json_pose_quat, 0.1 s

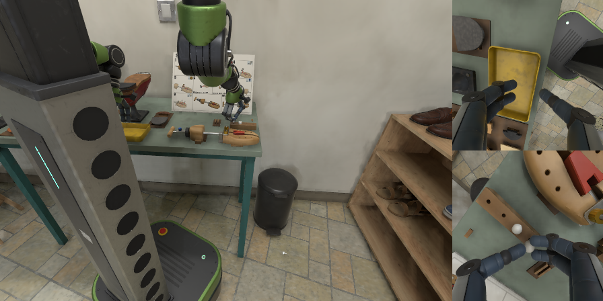R 489 -87 842, 3 0 -100, -98 22 -3, 6, tips 0 -11 129, 12 12 130, -12 12 130. L 148 221 881, 15 8 -98, -85 -50 -17, 36, tips 0 27 145, 12 -25 146, -12 -26 146. Base. Camera -292 -503 1265, 72 42 -56, 52 -86 2
{"right": {"position": [0.489, -0.087, 0.842], "rotation": [0.011, -0.626, 0.780, -0.011], "gripper": 0.006, "thumb": [0.000, -0.011, 0.129], "index": [0.012, 0.012, 0.130], "middle": [-0.012, 0.012, 0.130]}, "left": {"position": [0.148, 0.221, 0.881], "rotation": [0.074, -0.866, 0.492, -0.045], "gripper": 0.036, "thumb": [0.000, 0.027, 0.145], "index": [0.012, -0.025, 0.146], "middle": [-0.012, -0.026, 0.146]}, "base": [0.000, 0.000, 0.000]}

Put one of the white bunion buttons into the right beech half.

{"right": {"position": [0.483, -0.092, 0.852], "gripper": 0.000, "thumb": [0.000, -0.008, 0.127], "index": [0.012, 0.007, 0.128], "middle": [-0.012, 0.007, 0.127]}, "left": {"position": [0.148, 0.220, 0.882], "index": [0.012, -0.026, 0.146]}}
